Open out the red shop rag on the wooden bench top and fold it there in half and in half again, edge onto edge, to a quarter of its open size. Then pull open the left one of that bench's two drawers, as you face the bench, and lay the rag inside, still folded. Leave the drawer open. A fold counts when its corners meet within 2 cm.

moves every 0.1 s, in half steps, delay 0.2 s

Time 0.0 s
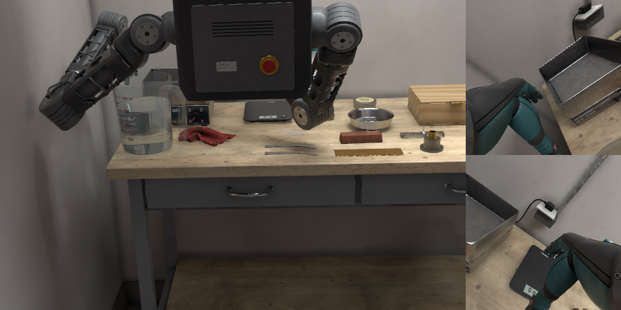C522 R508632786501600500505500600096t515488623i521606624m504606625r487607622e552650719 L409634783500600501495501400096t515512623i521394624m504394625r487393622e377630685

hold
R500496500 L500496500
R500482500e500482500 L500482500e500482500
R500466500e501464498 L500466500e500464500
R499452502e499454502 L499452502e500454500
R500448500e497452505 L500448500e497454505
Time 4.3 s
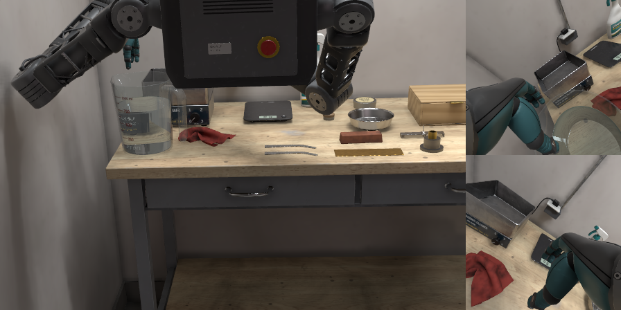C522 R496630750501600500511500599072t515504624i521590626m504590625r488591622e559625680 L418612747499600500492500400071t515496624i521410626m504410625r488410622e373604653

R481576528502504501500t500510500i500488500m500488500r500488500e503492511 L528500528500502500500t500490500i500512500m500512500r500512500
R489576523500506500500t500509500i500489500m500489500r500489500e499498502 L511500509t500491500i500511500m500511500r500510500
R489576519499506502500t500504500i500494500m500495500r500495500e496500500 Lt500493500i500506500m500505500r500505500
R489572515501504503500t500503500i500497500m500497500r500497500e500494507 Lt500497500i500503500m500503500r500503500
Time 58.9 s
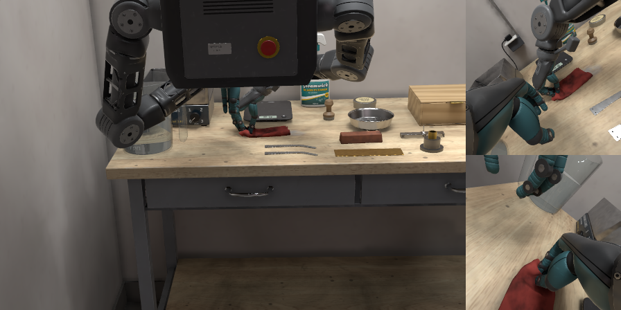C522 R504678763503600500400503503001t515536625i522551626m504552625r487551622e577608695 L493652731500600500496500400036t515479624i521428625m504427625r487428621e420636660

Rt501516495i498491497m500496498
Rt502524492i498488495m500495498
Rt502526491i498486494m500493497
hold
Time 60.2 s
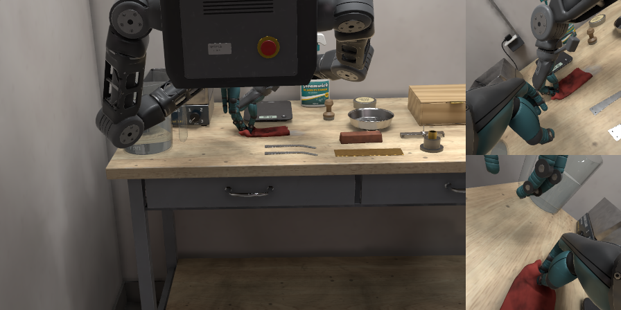C522 R504678762503600500400503503000t512538625i517550625m503551625r487547622e577607695 L493652730500600500496500400036t515479624i521428625m504427625r487428621e420636660

R512472500499500509500t504520493
R515470502500498512500t504520493i502488495
R518468501501496514500
R515476502500498512500t504519493m501495497
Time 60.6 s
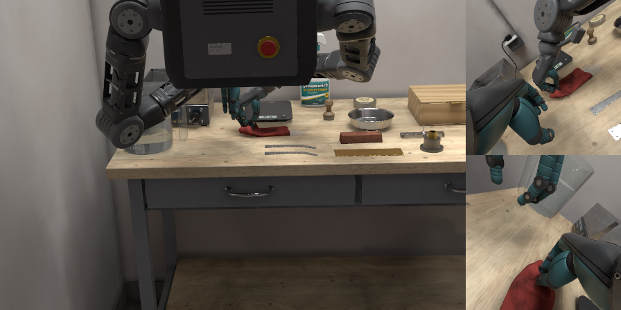C522 R506673762498600500400498502000t513537625i518550625m504551626r487547622e581608694 L493652730500600500496500400036t515479624i521428625m504427625r487428621e420636660

R506490501
Ri497489495
Rm500495498
hold
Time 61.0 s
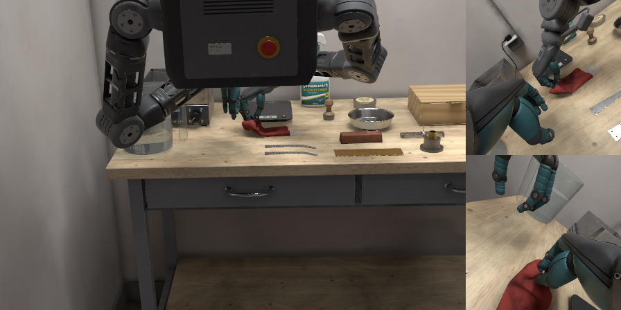C522 R508669762491600500400491501000t515538625i523550626m504550625r487547622e585608693 L493652730500600500496500400036t515479624i521428625m504427625r487428621e420636660

hold
hold
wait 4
R521488500498498515500
R541476501499496530500
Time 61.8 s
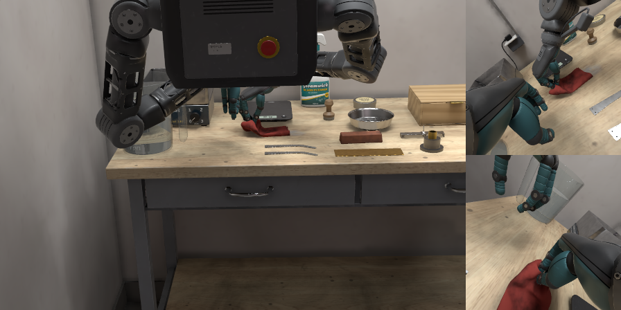C522 R508670762491600500400491501000t514539625i520551626m503550626r487547622e585608693 L493652730500600500496500400036t515479624i521428625m504427625r487428621e420636660

R555478502501498535500
R551486504500498537500
R550498506500496537500
R548506505498496536500
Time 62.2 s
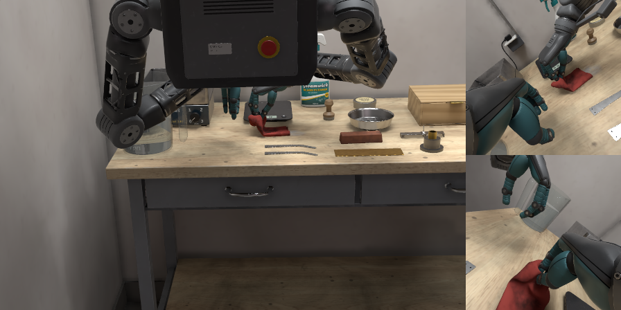C522 R516665763471596500404471499000t514539625i520551626m503550626r487547622e590611689 L494652730500600500496500400036t515479624i521428625m504427625r487428621e420636660

R546516504498498531500
R542524504498498527500
R535528504500498521500t503518494
R526528503501498514500
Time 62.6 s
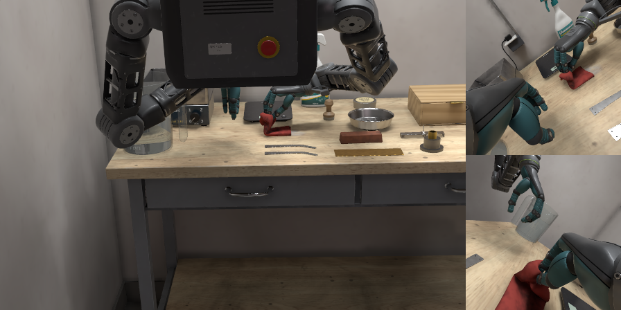C522 R525667763448585498415448497000t514538625i520551626m503550626r487547622e590614686 L493652730500600500496500400036t515479624i521428625m504427625r487428621e420636660

R520530502499498509500
R513528501499500506500
R506516501
hold
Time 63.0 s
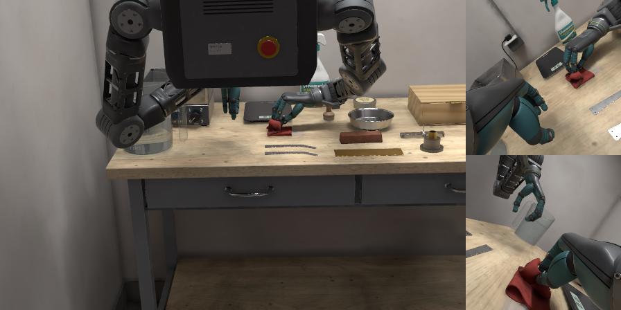C522 R530673764439579497421439496000t513539625i520551626m503551626r487547622e583613689 L493652730500600500496500400036t515479624i521428625m504427625r487428621e420636660

R502502501
hold
hold
Rt503517494
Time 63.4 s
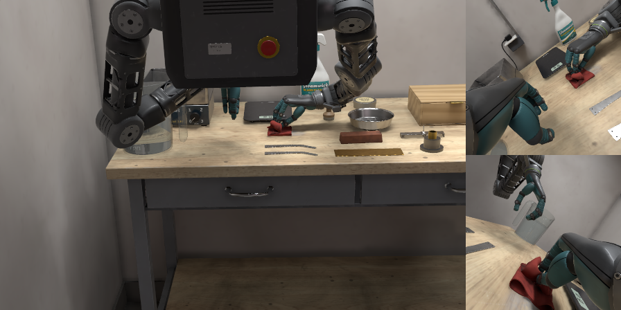C522 R531674764439579498421438497000t513539625i520551626m503551626r487547622e580612691 L493652730500600500496500400036t515479624i521428625m504427625r487428621e420636660

Rt503510496i501495498m501501498r500506500
Rt502497498i501507500m501510499r500511500
Rt501488500i501515500m501514500r499520500
Rt501485500i500520500m500516500r500514500
Ri500514500r500510500
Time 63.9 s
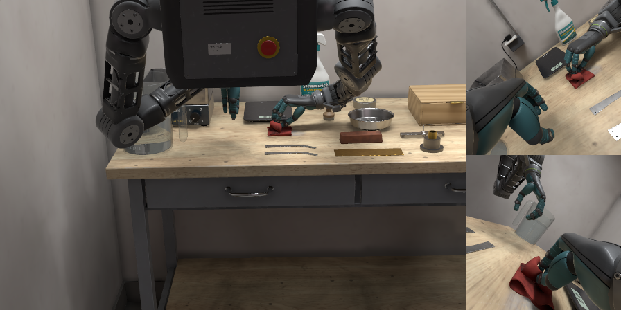C522 R531674764439579498421439497001t514538624i521554625m504556625r487554622e580612691 L493652730500600500496500400036t515479624i521428625m504427625r487428621e420636660

Rt500495500i500505500m500505500r501505500
hold
hold
R509496501
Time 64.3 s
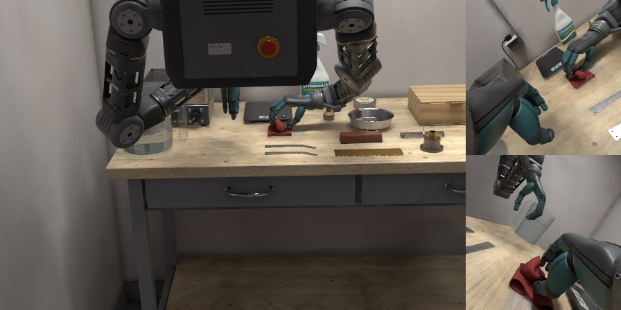C522 R531674764439579498421439497030t515525624i521569626m504569625r487568622e580612691 L493652730500600500496500400036t515479624i521428625m504427625r487428621e420636660

R521492500
R527488502
R527486502
R523478500501498498500
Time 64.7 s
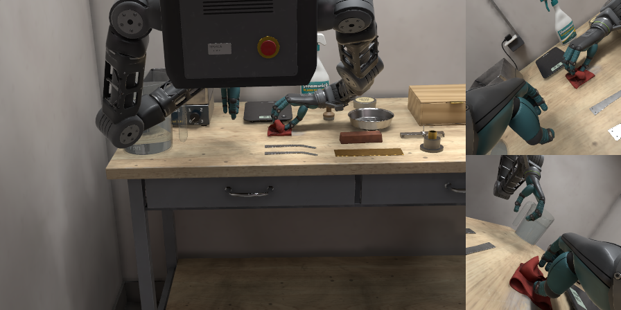C522 R533673764439579498421439497029t515525624i521569626m504569625r488569622e582612691 L493652730500600500496500400036t515479624i521428625m504427625r487428621e420636660

R522472499500500493500e544498484
R514464499500500484500e556496479
R506462501501500478500
R500474500500500484500
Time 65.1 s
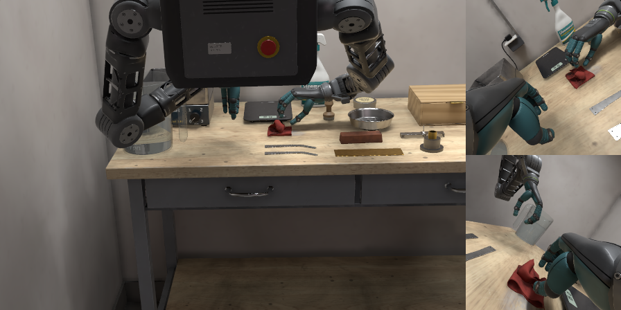C522 R538668764442582498419442497029t515525624i521569626m504569625r488569622e588611689 L493652730500600500496500400036t515479624i521428625m504427625r487428621e420635660

hold
hold
hold
R489492498502498485500t500494500i500506500m500506500r500506500
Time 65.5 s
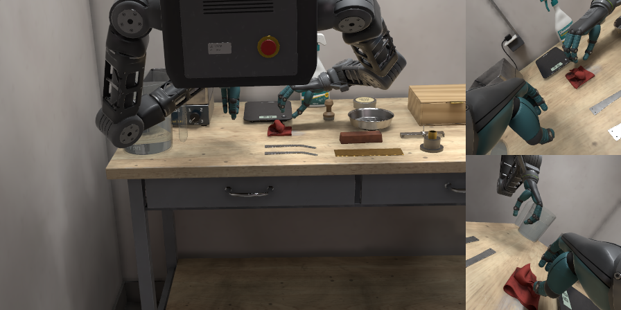C522 R539664764450587498413450496029t515525624i521569626m504569625r488569622e596610686 L493652730500600500496500400036t515479624i521428625m504427625r487428621e420635659

R481486496503496471500t500483500i500518500m500518500r500517500
R477482496504496465500t500478500i500522500m500520500r500518501
R480484495502496464500m500517500r500516500
R478484494504496465500r500510499
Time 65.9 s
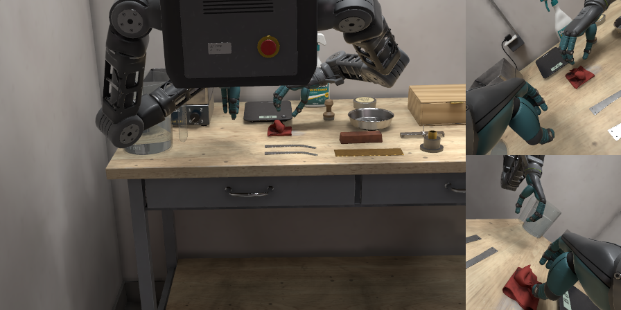C522 R537662764463593498407462494049t515515625i521579626m504579625r488579622e598609686 L493652730500600500496500400036t515479624i521428625m504427625r487428621e420635659

R478486494503496467500
R480490491501496466500
R479494488504496465500
R481500484504496465500
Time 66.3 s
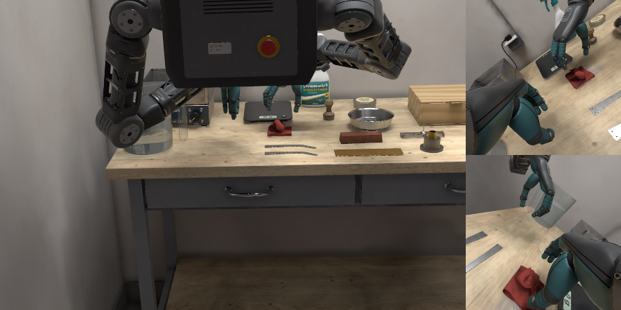C522 R533659762488599499401488491074t515502624i521591626m504592625r488592621e600605688 L493652730500600500496500400036t515479624i521428625m504427625r487428621e420635659

R481502482504496465500e492476521
R481504482504496465500
R482504483504498465500
R482506480504498465500
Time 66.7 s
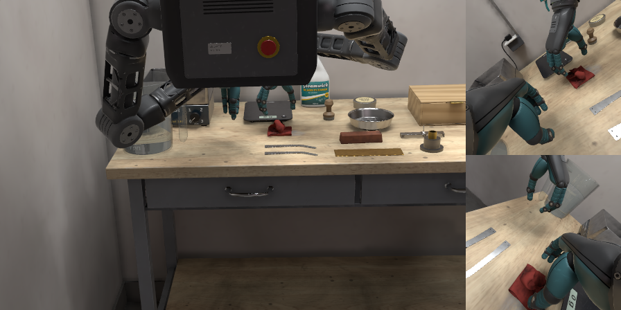C522 R530659759515599502402515488075t515502624i521591626m504592625r488592621e598600692 L493652730500600500496500400036t515479624i521428625m504427625r487428621e420635660

R482506480504496465500
R484512484504496465500
R486518488506496466500
R491528492506496466500
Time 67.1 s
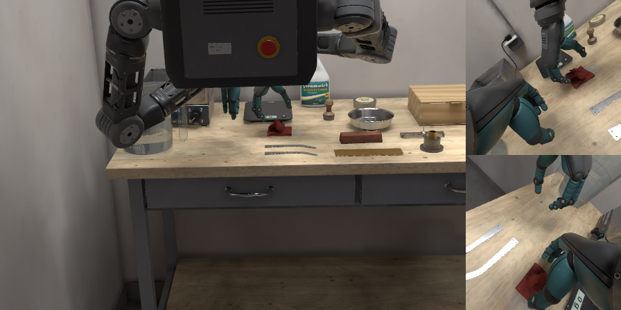C522 R527661755540592505409540487075t515502624i521591626m504592625r488592621e593597697 L493652730500600500496500400036t515479624i521428625m504427625r487428621e420636660

R493534496505496468500
R496524500502498480500
hold
hold
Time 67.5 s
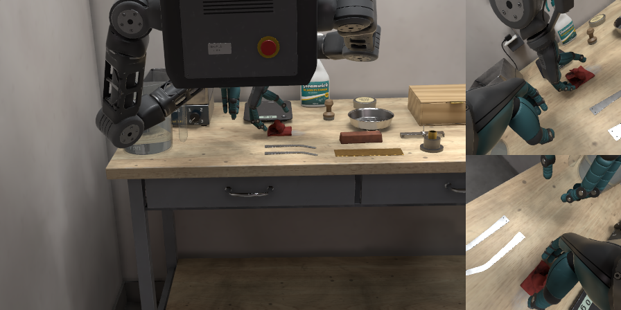C522 R526666754560579510422561487075t515502624i521591626m504592625r488592621e584596700 L493652730500600500496500400036t515479624i521428625m504427625r487428621e420636660

hold
R510508499
R519516499
R526514503
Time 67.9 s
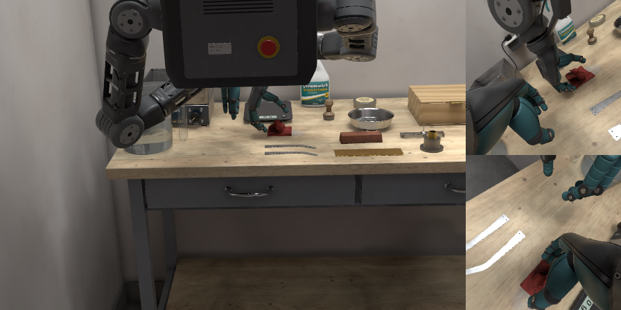C522 R526667754561579510422561487075t515502624i521591626m504592625r488592621e582596701 L493652730500600500496500400036t515479624i521428625m504427625r487428621e420636660

R527506506
R525502508
R523500509
R519496511500502500500
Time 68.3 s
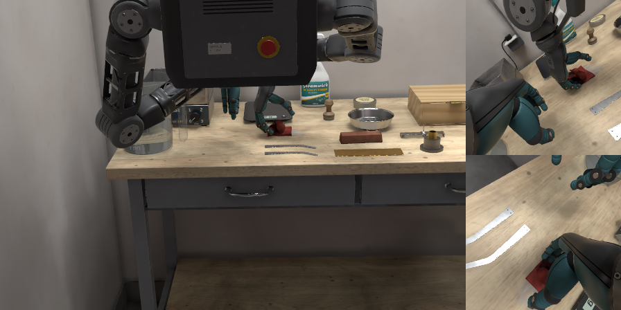C522 R532669755561579510422561487075t515502624i521591626m504592625r488592621e585597700 L493652730500600500496500400036t515479624i521428625m504427625r487428621e420636660

R517490515501504503500
R518488517500506507500
R518486517499506509500
R521488515498506511500
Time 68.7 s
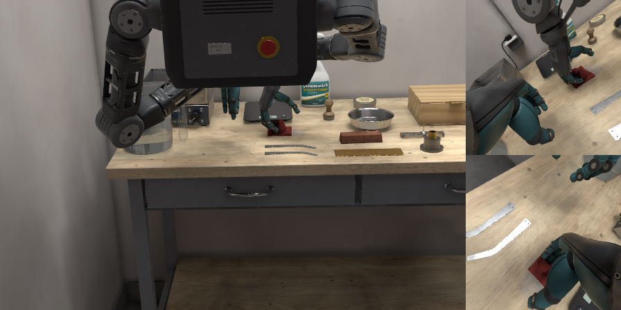C522 R536668757560580509421560488075t515502624i521591626m504592625r488592621e588596699 L493652730500600500496500400036t515479624i521428625m504427625r487428621e420636660

R525490512498506511500
R529496510497506512500
R530500508499506513500e528496491
R531506506500506512500
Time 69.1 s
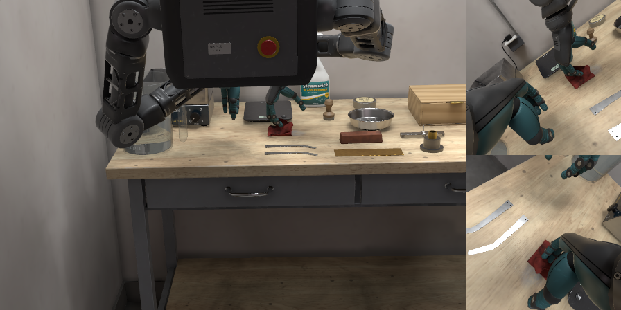C522 R541666760553584505416554492075t515502624i521591626m504592625r488592621e592596698 L493652730500600500496500400036t515479624i521428625m504427625r487428621e420636660

R533508503498506511500
R532512500498506511500
R531512502500504512500
R531510502500504512500
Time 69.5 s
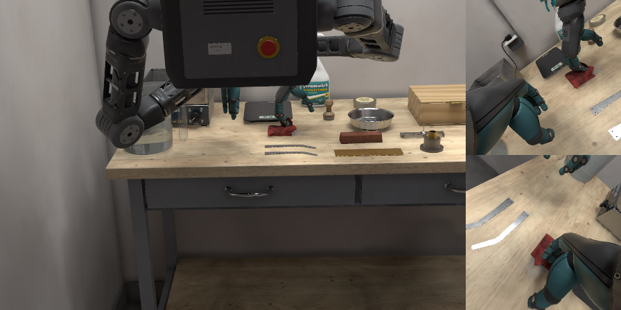C522 R547667761546589502411546495075t515502624i521591626m504592625r488592621e598596695 L493652730500600500496500400036t515479624i521428625m504427625r487428621e420636660

R531510499500504512500
R531506499500504512500
R531500499499504513500
R531488499499504513500
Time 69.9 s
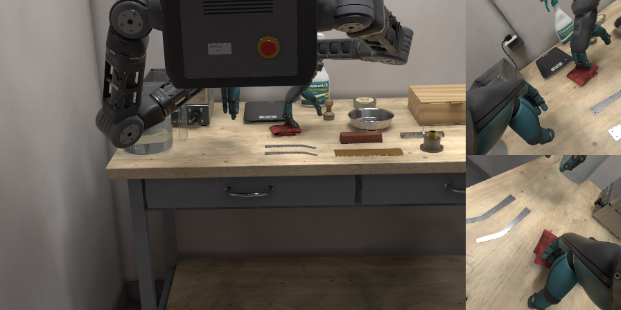C522 R553669761538593501407538498075t515502624i521591626m504592625r488592621e603597691 L493652730500600500496500400036t515479624i521428625m504427625r487428621e420636660

R528478500499504513500
R516482500499504509500
hold
hold
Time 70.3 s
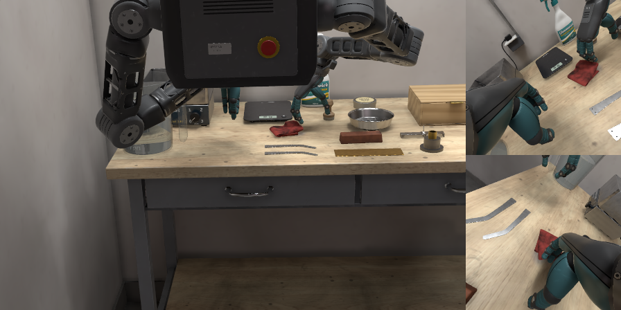C522 R559666761528596500404528501075t515502624i521591626m504592625r488592621e609597688 L494652730500600500496500400036t515479624i521428625m504427625r487428621e420636660

hold
hold
hold
R500496507501498514500t500512500i500489500m500488500r500487500
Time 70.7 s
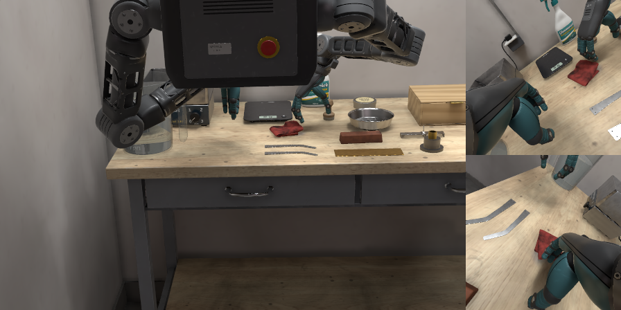C522 R559666761528596500404528501075t515502624i521591626m504592625r488592621e609597687 L493652730500600500496500400036t515479624i521428625m504427625r487428621e420636660

R500494516499496530500
R502494520499498534500t500512500i500489500m500488500r500488500
R500492521501498535500t500510500i500488500m500488500r500488500
R499494518501496535500t500510500i500488500m500488500r500488500
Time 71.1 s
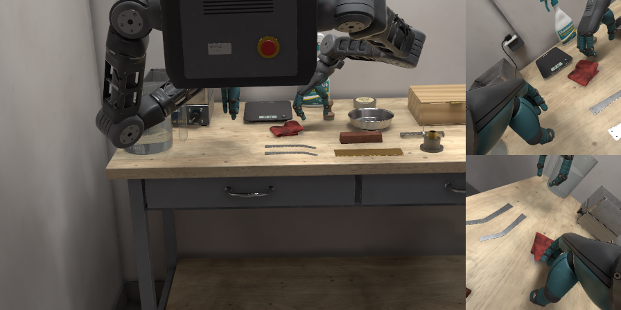C522 R559665763515599500401515500055t515512624i521582626m504581625r488581621e609598687 L494652730500600500496500400036t515479624i521428625m504427625r487428621e420636660

R499496518499496534500t500509500i500489500m500493500
R499500518499498534500t500504500m500495500
R498504520499498534500t500503500
R498506520498496531500t500500499m500499500
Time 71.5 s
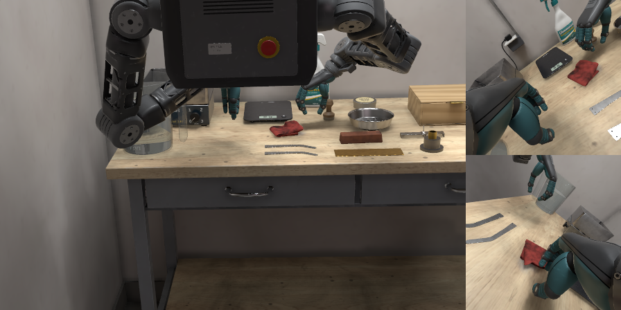C522 R558664767488599499401488497032t515523625i521569626m504570625r488569621e606601687 L493652730500600500496500400036t515479624i521428625m504427625r487428621e420636660

R495504520498496531500t501505499i500497499m500498499
R494504518499498530500t500502500i500500499m500499500
R497506512499500522500t500504499i500498499m500498499
R499504506498498515500t500508498i500496499m500497499e425460546
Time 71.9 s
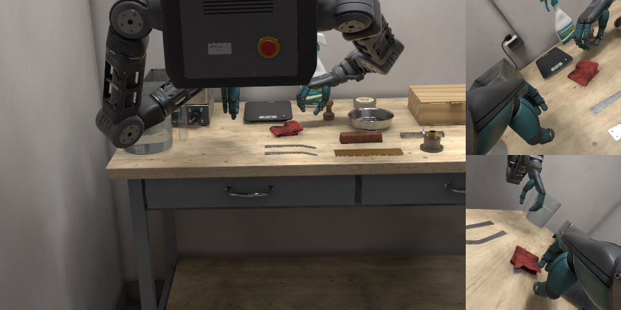C522 R556665771464593498407464495027t515525624i521566625m504568625r488568621e595602693 L493652730500600500496500400036t515479624i521428625m504427625r487428621e420636660

R499500502500498507500t500500501i500501500m499500500e450470531
Rt500498501i500502501m500501501
Rm500502501
hold
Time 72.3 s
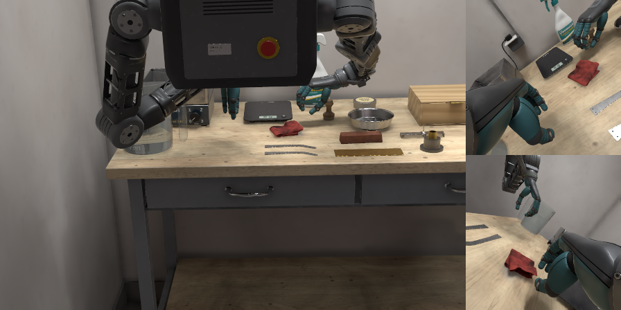C522 R555665773455589498411455494021t515529624i521565624m504566625r488568621e582596701 L493652731500600500496500400036t515479624i521428625m504427625r487428621e420636660

hold
hold
Re494496503
hold
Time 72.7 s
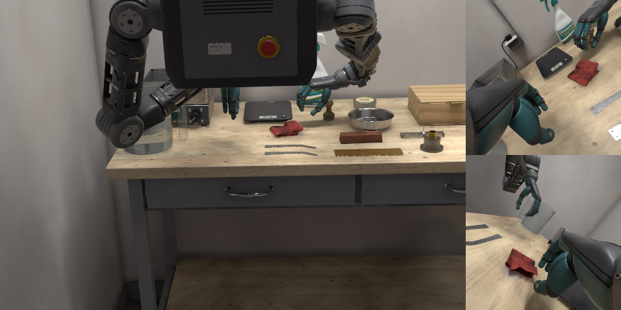C522 R555665772455589497411455494026t515527624i521567626m504567625r488568621e582596701 L493652730500600500496500400036t515479624i521428625m504427625r487428621e420636660

hold
hold
R501502498
R496508491500498500500e536526474
R491516476499496497500e559546458
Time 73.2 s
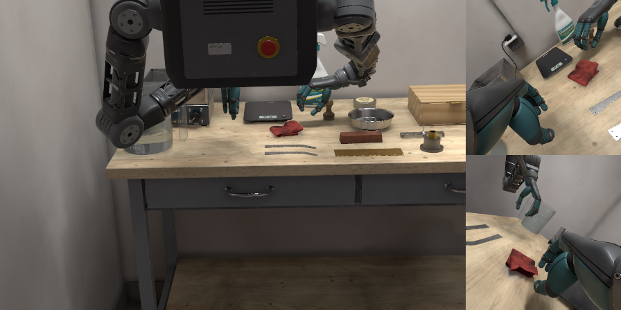C522 R555665772455589497411455494026t515527624i521567626m504567625r488568621e581596702 L493652730500600500496500400036t515479624i521428625m504427625r487428621e420636660

R490520466500494496500e549544459 L501500498
R484522468502492497500e531532467
R480522470501492498500
R480518475
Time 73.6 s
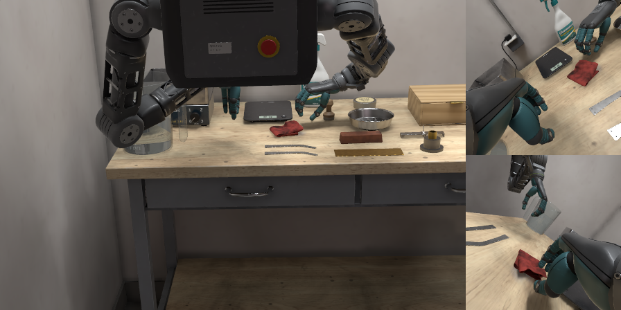C522 R553669767458591496410457491026t515527624i521567626m504567625r488568621e589602695 L494652730500600500496500400036t515479624i521428625m504427625r487428621e420635659

R478516482
R477514489500500500500
R479510492
R481508496
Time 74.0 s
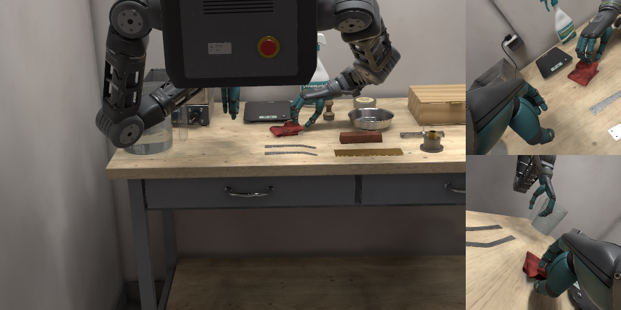C522 R549673763458591495410458488026t515527624i521567626m504567625r488568621e593607690 L493652730500600500496500400036t515479624i521428625m504427625r487428621e420635660

R485508498
R489504498
hold
hold
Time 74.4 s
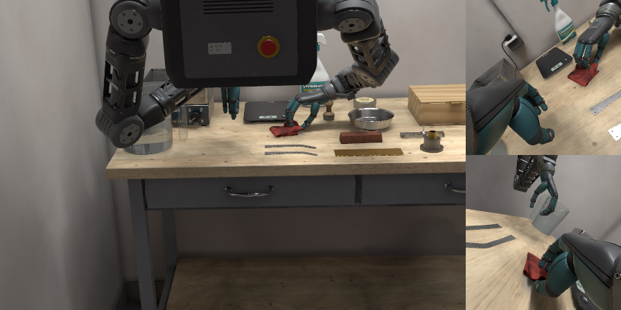C522 R545675762459591495410458488026t515527624i521567626m504567625r488568621e592609689 L493652730500600500496500400036t515479624i521428625m504427625r487428621e420635660

Rt500502500i500497500m500497500r500498500
Rt500505500i500494500m500495500r500496500
Rm500495500r500496500
Rt500504500i500494500m500495500r500496500
Rt500504500i500494500m500495500r500496500
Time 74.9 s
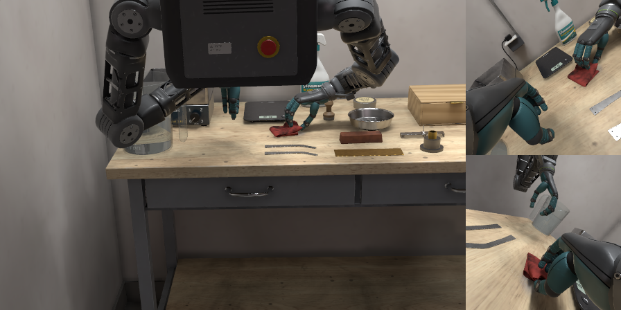C522 R545674762459591495410458488022t515528624i521564626m504565625r488567621e592609689 L493652730500600500496500400036t515479624i521428625m504427625r487428621e420635660

Ri500494500m500495500r500496500
Rt500504500i500494500m500494500r500496500
Rt500504500i500493500m500494500r500496500
Rt500504500i500493499m500494500r500496500
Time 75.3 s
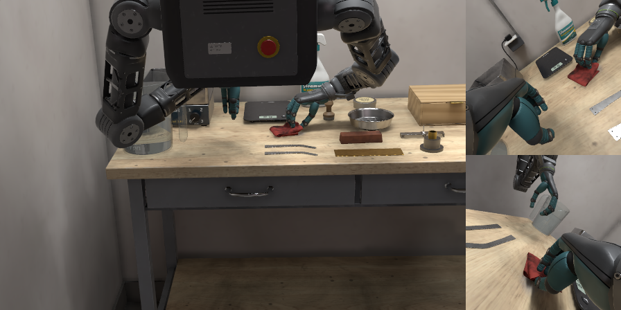C522 R545674762459591495410458488010t515533624i521557626m504559626r488562621e592609689 L493652730500600500496500400036t515479624i521428625m504427625r487428621e420635660

Rt500504500i500493498m500494499r500495500
Rt500504500i500494498m500494499r500495500
Rt500502500m500494500r500495500
Rt501508497i499495498m500498499r500492500
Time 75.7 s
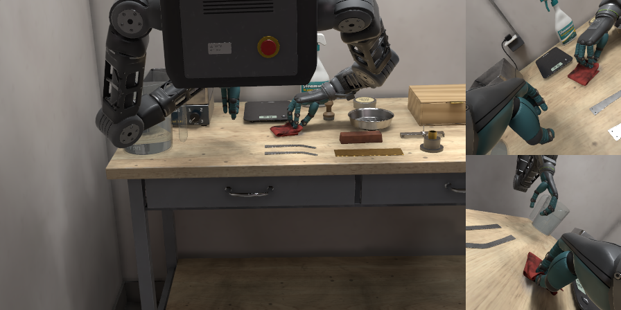C522 R545674762459591495410458488001t515535625i521550625m504552626r488557621e592609689 L493652730500600500496500400036t515479624i521428625m504427625r487428621e420635660

Rt501515495i499493497m500497498
Rt502520493i498491496m500497497
hold
hold
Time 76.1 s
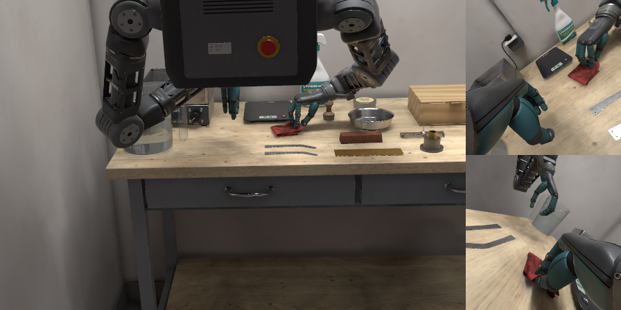C522 R545674762459591495410458488000t514534625i521547625m504548625r488549622e592609689 L493652730500600500496500400036t515479624i521428625m504427625r487428621e420635660

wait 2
R496490495500502500500
R492478491500506500500
R491474488500508500500t504519494
R488472489500508500500
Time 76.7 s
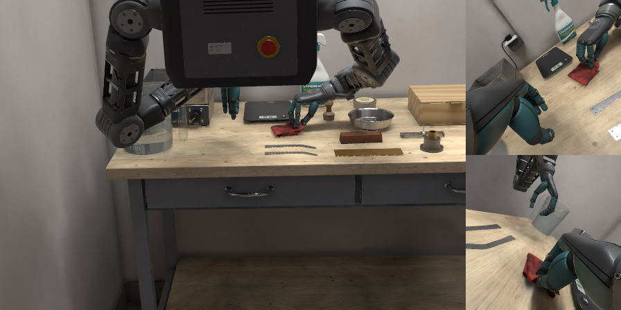C522 R544674761458591495410458489000t513535625i520547624m504547624r488547621e593610688 L493652730500600500496500400036t515479624i521428625m504427625r487428621e420635660

R484474488500508500500
R482476487500508500500
R481478484500508500500
R483480485499508502500
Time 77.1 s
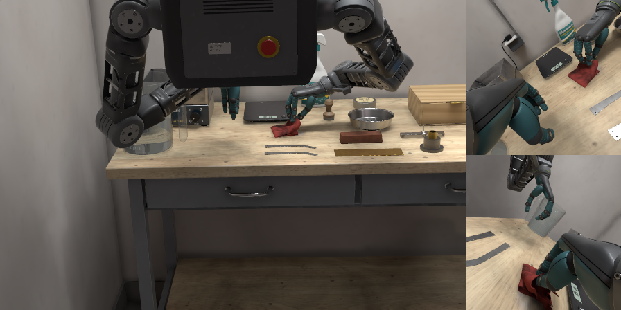C522 R542668759459591497409459494000t513536625i520547624m504548624r488547621e600612682 L493652730500600500496500400036t515479624i521428625m504427625r487428621e420635660

R489488491499506502500
R497496498
hold
hold
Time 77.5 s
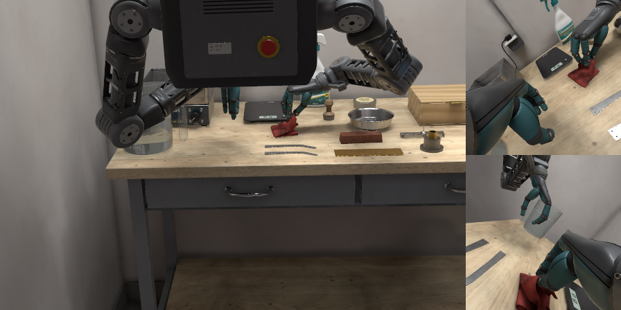C522 R538664756459591499409459499000t512536625i520547624m504548624r488547621e605613677 L493652730500600500496500400036t515479624i521428625m504427625r487428621e420635660

hold
hold
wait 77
R496512502502496501500
R491526504501492503500
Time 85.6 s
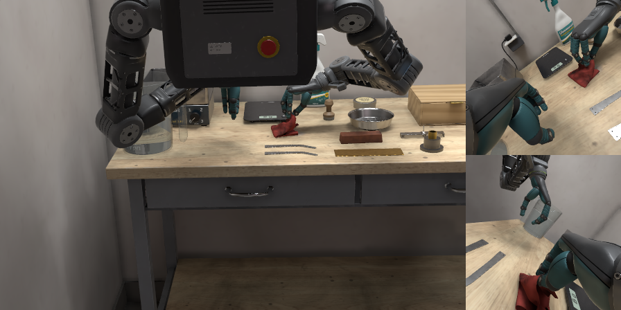C522 R538664756458591499409458500000t512536625i520547624m504548624r488547621e605613677 L493652730500600500496500400036t515479624i521428625m504427625r487428621e420635660

R490530506501492503500
R494528506501492503500
R502526504499490502500
R505522503499490502500
